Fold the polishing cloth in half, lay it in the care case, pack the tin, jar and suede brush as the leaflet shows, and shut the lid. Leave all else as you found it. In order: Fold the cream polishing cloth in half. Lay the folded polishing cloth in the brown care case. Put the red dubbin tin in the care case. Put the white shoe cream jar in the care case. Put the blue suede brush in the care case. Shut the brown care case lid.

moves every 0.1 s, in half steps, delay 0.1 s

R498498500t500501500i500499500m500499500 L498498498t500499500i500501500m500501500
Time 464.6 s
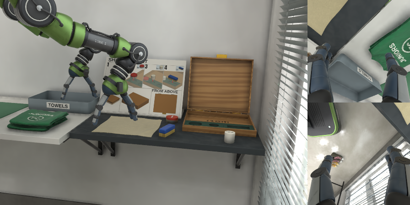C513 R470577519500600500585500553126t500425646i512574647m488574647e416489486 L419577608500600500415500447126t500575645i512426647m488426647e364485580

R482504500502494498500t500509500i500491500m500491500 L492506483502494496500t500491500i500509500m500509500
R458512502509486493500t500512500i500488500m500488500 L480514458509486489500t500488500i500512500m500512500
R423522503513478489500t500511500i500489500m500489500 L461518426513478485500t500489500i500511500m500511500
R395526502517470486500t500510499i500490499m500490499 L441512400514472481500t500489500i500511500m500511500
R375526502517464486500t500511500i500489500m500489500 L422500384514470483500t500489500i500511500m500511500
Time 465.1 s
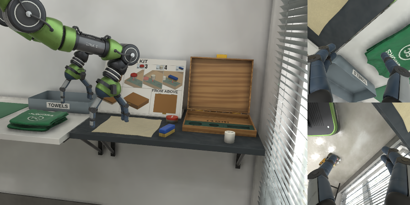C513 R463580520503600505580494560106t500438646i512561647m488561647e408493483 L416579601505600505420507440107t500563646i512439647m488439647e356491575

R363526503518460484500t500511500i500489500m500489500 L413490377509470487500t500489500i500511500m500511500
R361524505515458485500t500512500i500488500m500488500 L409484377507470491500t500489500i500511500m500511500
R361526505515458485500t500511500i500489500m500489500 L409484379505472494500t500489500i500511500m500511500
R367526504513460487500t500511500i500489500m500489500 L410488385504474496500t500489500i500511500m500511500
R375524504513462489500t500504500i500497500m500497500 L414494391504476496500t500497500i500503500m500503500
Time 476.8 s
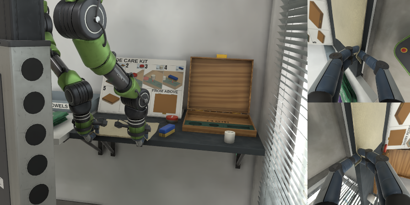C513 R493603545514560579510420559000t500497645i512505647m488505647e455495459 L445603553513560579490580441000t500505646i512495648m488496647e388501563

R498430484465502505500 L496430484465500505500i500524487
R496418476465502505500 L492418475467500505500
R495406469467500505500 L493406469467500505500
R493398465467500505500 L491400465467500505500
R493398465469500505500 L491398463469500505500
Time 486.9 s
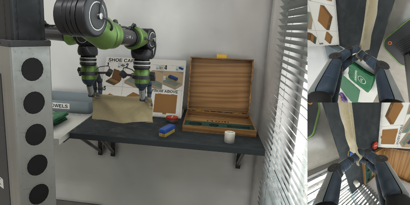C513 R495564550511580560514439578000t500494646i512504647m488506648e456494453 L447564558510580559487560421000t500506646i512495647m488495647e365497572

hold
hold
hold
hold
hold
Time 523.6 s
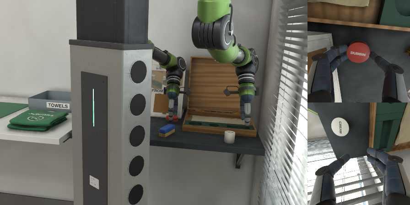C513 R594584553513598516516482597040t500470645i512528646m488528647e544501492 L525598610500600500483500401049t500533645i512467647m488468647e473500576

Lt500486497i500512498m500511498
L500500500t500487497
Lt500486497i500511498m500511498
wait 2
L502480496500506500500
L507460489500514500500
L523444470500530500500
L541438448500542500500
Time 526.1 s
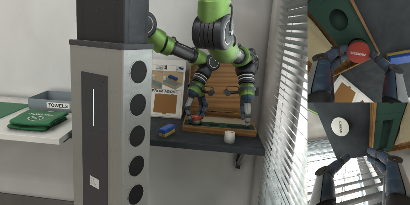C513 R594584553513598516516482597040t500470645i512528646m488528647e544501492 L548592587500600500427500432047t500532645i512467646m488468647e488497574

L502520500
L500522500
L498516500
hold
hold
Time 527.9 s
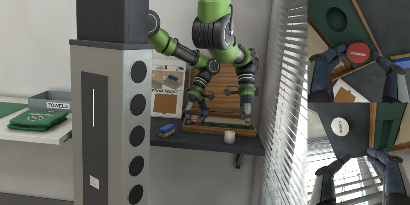C513 R594584553513598516516482597040t500470645i512528646m488528647e544501492 L549596587500600500427500432058t500538645i512462646m488462646e491496575

R451502485483470506500t500494500 L494458501502500496500i500501500m500499500
R432504480477458510500 L475452512505500492500m500501500
R422504477477452512500 L451458526507500489500
R432510480479454512500 L422468543512500483500t500501500
R449514485483460512500 L402472555514500479500
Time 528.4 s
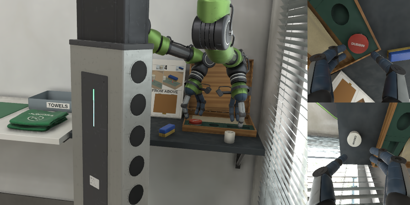C513 R583585549505600506493495600053t500464645i512534646m488535647e543501490 L545588590505600503427505432059t500538645i512462647m488462647e482499572

R471512491489474509500 L402478555514500479500
L417480546512500481500
R494502497 L447488529
hold
hold
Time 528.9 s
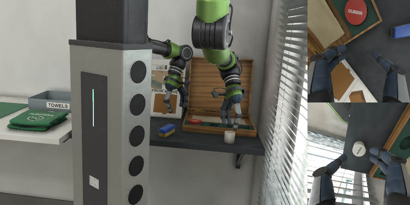C513 R577587548500600500478500598053t500464645i512534646m488535647e543501490 L528584599517598510428520433059t500539645i512462647m488462647e461501564

hold
hold
hold
hold
hold
R496500498 L496498498
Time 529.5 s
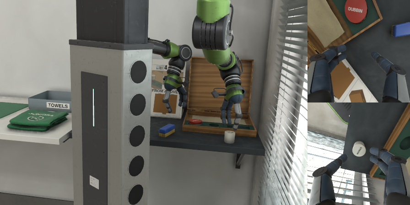C513 R578587548500600500478500598053t500464645i512534646m488535647e543501490 L528584600517598511428520433059t500539645i512462647m488462647e460501564

hold
hold
R498498498
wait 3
R502514500
R504528500500498500500
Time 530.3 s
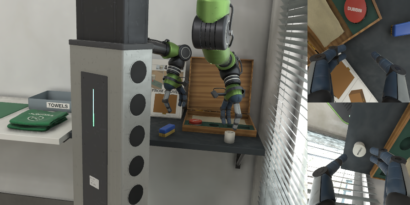C513 R577587547500600500478500598053t500464645i512534646m488535647e543501490 L528584599517598511428520433059t500539645i512462647m488462647e459501563

R504536500
R502538500
R500536500
R498532498
R498522498
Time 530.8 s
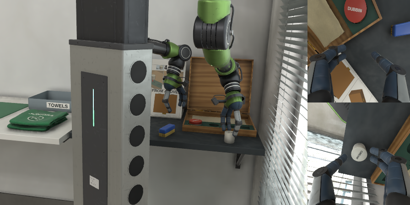C513 R578594548500600500477500597053t500464645i512534646m488535647e544501493 L528584599517598511428520433059t500539645i512462647m488462647e459501563

hold
hold
Rt500504500i500496500m500496500
Rt500505500i500495500m500495500
Rm500495500
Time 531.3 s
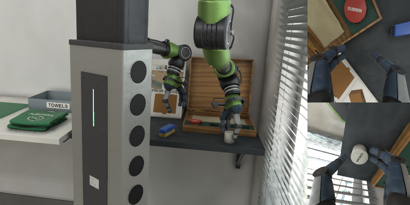C513 R578596548500600500477500597050t500466645i512533646m488533647e545501494 L528584599517598511428520433059t500539645i512462647m488462647e459501563

Rt500505500i500495500m500495500
Rt500505500i500495500m500495500
Rt500505500m500495500
Rt500505500i500496500m500495500
Rt500505500i500496500m500495500
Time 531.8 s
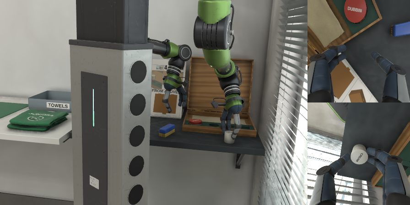C513 R578596548500600500477500597036t500473645i512527646m488526647e545501494 L528584599517598511428520433059t500539645i512462647m488462647e459501563

Rt500499500i500501500m500498500
Rt500504499i500497499m500497499
Rt500509497i500493498m500493498
Rt500512497i500491498m500492498
Rt500509497i500494498m500494498
Rt500508498i500493499m500493498
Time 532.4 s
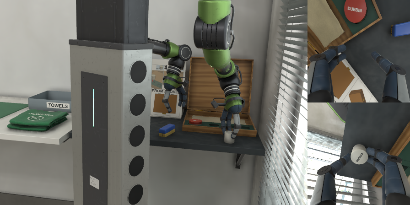C513 R578596548500600500477500597032t500475645i512525646m488524647e545501494 L528584599517598511428520433059t500539645i512462647m488462647e459501563

hold
hold
R497482506 L483498514502498500500
R495466516500498500500 L467498529
R488454543502496500500 L456498536504500502500
R481450573502496500500 L459500534
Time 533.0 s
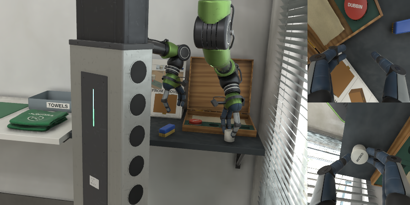C513 R578594549500600500477500597032t500475645i512526647m488524647e544501494 L526584601517598511429520433059t500539645i512462647m488462647e459501563

R474452608504496500500 L472500523
R469460634504496500500
R465476639502498500500
R464490627500502500500
R471506594498506500500t500509498i500491498m500492498
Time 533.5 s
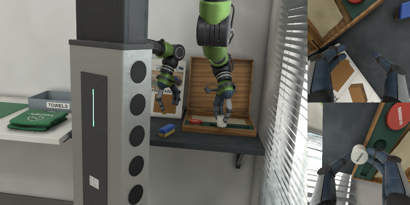C513 R573586570500600502474498597032t500475645i512526647m488524647e548499508 L520584606516598512428520434059t500539645i512462647m488462647e458501562

R478516558498506500500t500511497i500490497m500491497
R487516527t500512496i500489497m500490497
hold
Ri500490497
hold
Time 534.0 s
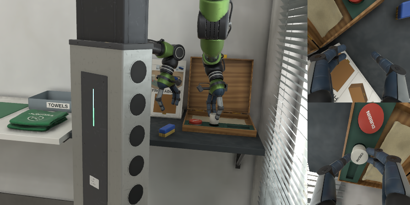C513 R569588583501600500477500597032t500476645i512525646m488524646e549495524 L520584606516598512428520434059t500539645i512462647m488462647e458501562

hold
hold
hold
R500502498
R502508498498500502500
R502514500
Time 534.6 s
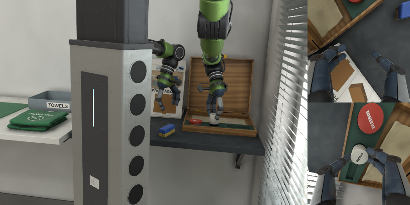C513 R569589583500600500477500597032t500476645i512525646m488524646e549495524 L520584606516598512428520434059t500539645i512462647m488462647e458501562

R502516500
R500520498
R500522498
hold
R500508498
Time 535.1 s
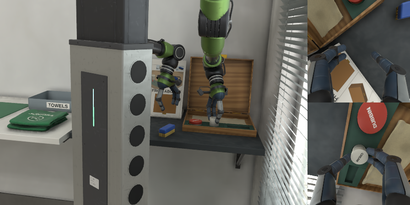C513 R569593583499600499477501597032t500476645i512525646m488524646e550493528 L520584606516598512428520434059t500539645i512462647m488462647e458501562

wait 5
R500500498
hold
hold
R500500498t500509498i500492498m500493498
Rt500503499i500497499m500497499
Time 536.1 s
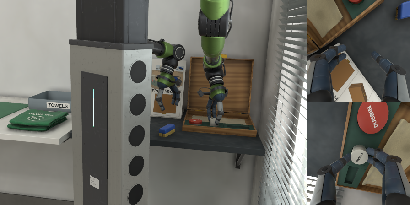C513 R569593583499600499477500597032t500476645i512525646m488524646e551493529 L520584606516598512428520434059t500539645i512462647m488462647e458501562

Rt500499500i500501500m500501500
Rt500498500i500502500m500502500
Rt500497500i500503500m500503500
Rt500497500i500504500m500504500
hold
Rt500498500m500503500
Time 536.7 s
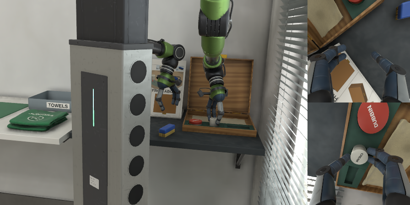C513 R569594583500600499477501597039t500472645i512528646m488527646e551493529 L520584606516598512428520434059t500539645i512462647m488462647e458501562

R500496498t500497500m500502500 L494498501500498500500
R498478498m500502500 L469496511500490500500
R494460497500496500500 L437494524498482502500
R480458494502486500500 L402494539496472504500
R461468488502476500500 L375494551496466504500
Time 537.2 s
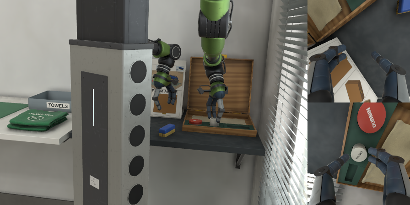C513 R569590583499600499476500597045t500468645i512530646m488531646e550494527 L514584609515598512432519429059t500539645i512462647m488462647e456501560

R436480480502468500500 L356496555498460504500
R410486473500462498500 L346498552499458506500
R387494465500454498500 L343502546501458506500
R371498460500446500500 L342504539503458506500
R364502453500442500500 L344504532506458505500
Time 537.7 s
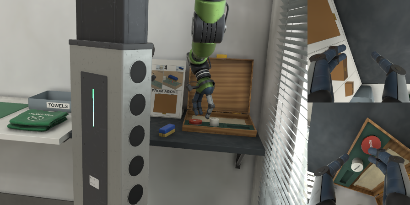C513 R553586579501600500452500588045t500468645i512530646m488531646e544498516 L485584620509599514454517413059t500539645i512462647m488462647e456500552

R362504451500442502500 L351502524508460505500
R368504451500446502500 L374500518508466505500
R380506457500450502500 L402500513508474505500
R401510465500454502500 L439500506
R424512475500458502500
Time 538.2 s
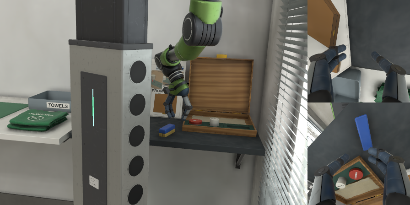C513 R526587570501600500422501563045t500468645i512530646m488531646e538500505 L458584625504598519477520405059t500539645i512462647m488462647e462500548

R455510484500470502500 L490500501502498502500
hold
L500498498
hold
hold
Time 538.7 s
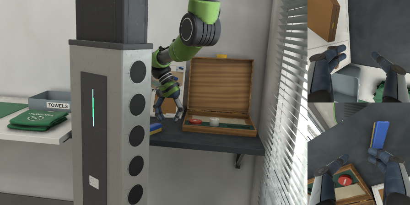C513 R518589567500600500413500549045t500468645i512530646m488531646e536500504 L456584625503598520478520405059t500539645i512462647m488462647e462500549

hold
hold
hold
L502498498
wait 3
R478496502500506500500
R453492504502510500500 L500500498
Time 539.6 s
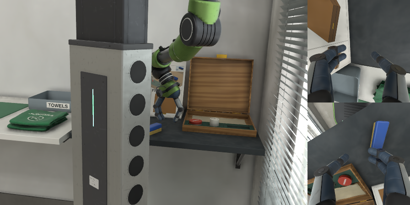C513 R518589567500600500413500549045t500468645i512530646m488531646e537500504 L456584625503598520478520405059t500539645i512462647m488462647e462500548

R433490508502514500500
R427492507502516502500
R437500506500516500500
R453506504498514500500
R474508502
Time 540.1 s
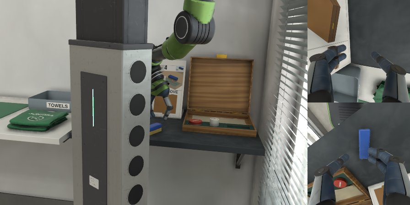C513 R506588569500600501418499557045t500468645i512530646m488531646e532499509 L456584625503598520478520405059t500539645i512462647m488462647e462500548

hold
R496502498500502500500
hold
hold
R500498498
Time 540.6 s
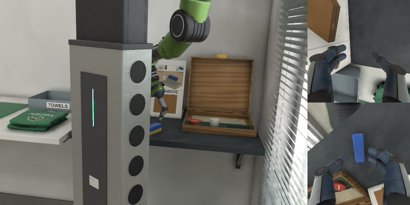C513 R503589569500600500420500560045t500468645i512530646m488531646e529497512 L456584625503598520478520405059t500539645i512462647m488462647e462500548

hold
hold
R500498498
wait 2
R500514496
R500528496500502500500
R500536498
R500536498
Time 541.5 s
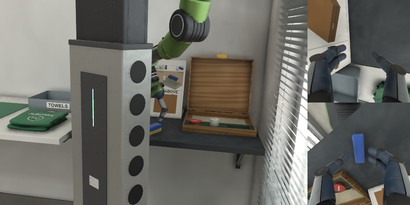C513 R503590569500600500420500561045t500468645i512530646m488531646e529497513 L456584625503598520478520405059t500539645i512462647m488462647e462500548

R500534498
R500530496
R500522496
R500510498
hold
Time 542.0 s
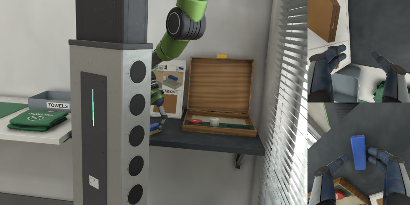C513 R503597569500600500421500561045t500468645i512530646m488531646e527496517 L456584625503598520478520405059t500539645i512462647m488462647e462500548

Rt500503500i500496500m500496500
Rt500504500m500495500
Ri500496500
Rt500504500i500496500m500495500
Rt500504500i500496500m500496500
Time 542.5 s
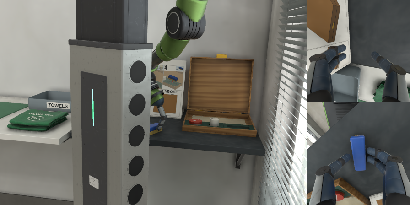C513 R503598569500600500421500561037t500472645i512527646m488526646e526496518 L456584625503598520478520405059t500539645i512462647m488462647e462500548

Rt500504500i500496500m500496500
Rt500504500i500496500m500496500
Rt500504500i500496500m500496500
Rt500504500i500496500m500496500
Rt500501500i500499500m500499500
Rt500505498i500496498m500495498
Rt500510496i500492497m500492497
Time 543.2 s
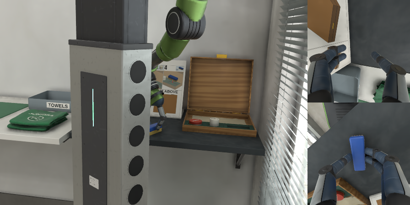C513 R503598569500600500421500561027t500477645i512522647m488522647e526496518 L456584625503598520478520405059t500539645i512462647m488462647e462500548

Rt500512496i500491497m500490497
Rt500512496
Ri500491498
hold
hold
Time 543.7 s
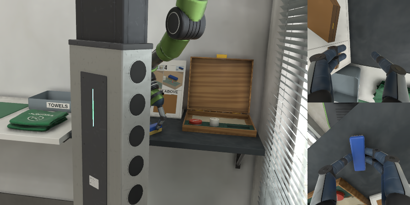C513 R503598569500600500421500561025t500479644i512521646m488521646e526496518 L456584625503598520478520405059t500539645i512462647m488462647e462500548

R506484501500504500500
R514468503500508500500
R535458511500514500500
R558456524502518500500
R589458536502522500500
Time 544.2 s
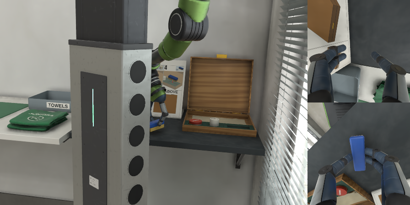C513 R505594570500600500423500564025t500479644i512521646m488521646e529497516 L456584625503598520478520405059t500539645i512462647m488462647e462500548

R614458547502524500500
R632462553502526500500
R642466553504528500500
R646468550504530500500
R650472546504530498500
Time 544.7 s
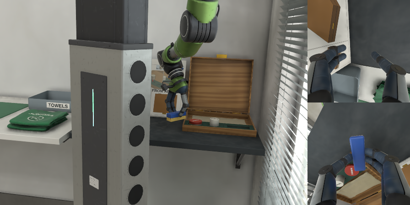C513 R531585581499600501437498578025t500479644i512521646m488521646e537498515 L456584625503598520478520405059t500539645i512462647m488462647e462500548

R653476534504534498500
R657480523502538500500
R658484507502544500500
R657488493500548500500
R655496476498554500500
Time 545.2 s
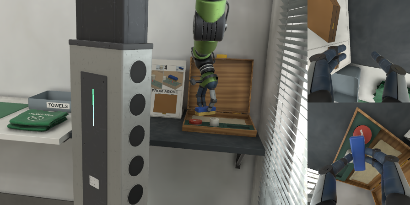C513 R562581587499600503460496591025t500479644i512521646m488521646e545496520 L456584625503598520478520405059t500539645i512462647m488462647e462500548

R650504466498560500500
R634518460496562500500
R610530462496562500500
R575542473496554498500
R544544482496542498500
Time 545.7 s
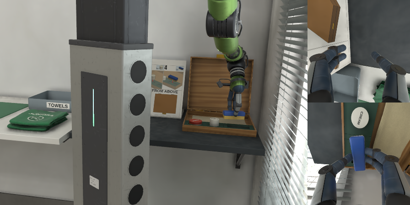C513 R589583582499600502497498600025t500479644i512521646m488521646e558493525 L456584625503598520478520405059t500539645i512462647m488462647e462500548

R519534492496526498500
hold
hold
hold
hold
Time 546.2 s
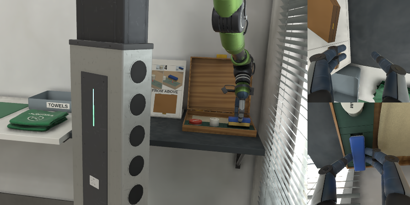C513 R594590580500600500516500599025t500479644i512521646m488521646e564489531 L456584625503598520478520405059t500539645i512462647m488462647e462500548

hold
R498502496
R498508496502500500500
R496514496t500510497i500490497m500490497
R498518496
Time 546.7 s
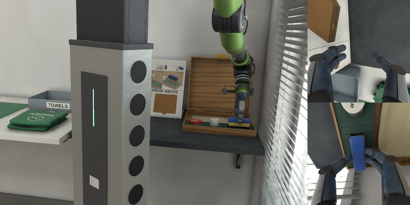C513 R594591579500600500516500599025t500479644i512521646m488521646e564489531 L456584625503598520478520405059t500539645i512462647m488462647e462500548

R498520498
R500522498
hold
R498508498
hold
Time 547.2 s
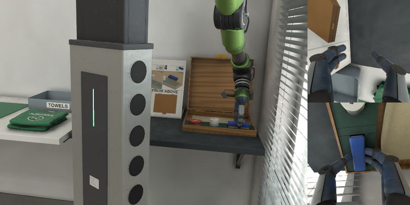C513 R594595579500600500516500599025t500478644i512521646m488521646e566486535 L456584625503598520478520405059t500539645i512462647m488462647e462500548

R498500496
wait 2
Rt500505499i500495499m500495499
Rt500499500i500499500m500499500
Rt500499500i500502500m500502500
Rt500498500i500503500m500503500
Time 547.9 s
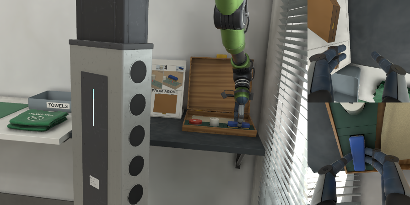C513 R594595579500600500516500599027t500477645i512521646m488521646e566486535 L456584625503598520478520405059t500539645i512462647m488462647e462500548

Rt500497500i500504500m500504500
Rt500496500i500504500m500504500
Ri500504500m500504500
Rt500498500
Rt500498500m500502500
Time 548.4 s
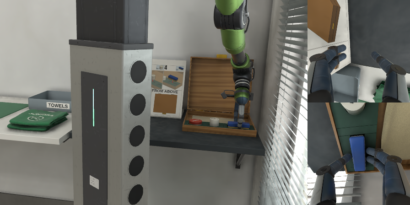C513 R594595579500600500516500599036t500473645i512527647m488526647e566486535 L456584625503598520478520405059t500539645i512462647m488462647e462500548

Ri500501500
R500484500502500498500t500496501i500504500m500504500
R500458500504500498500
R495432512512500497500
R489412529520500496500i500501500
R485402555531500495500
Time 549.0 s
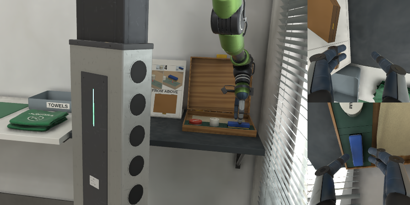C513 R594588581501600504516496599045t500469646i512531647m488531647e563490529 L456584625503598520478520405059t500539645i512462647m488462647e462500548

R480394581535500495500
R479392600539500494500
R477390612541500494500
R477388614541498494500
R477386614543500494500
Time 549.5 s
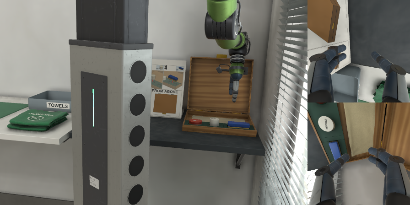C513 R590569597505596526516473595045t500468646i512531647m488531647e557495521 L456584625503598520478520405059t500539645i512462647m488462647e462500548

R476384610543500494500
R476382606543500494500
R474382606543500494500
R476384608541500494500
R480396607541500494500
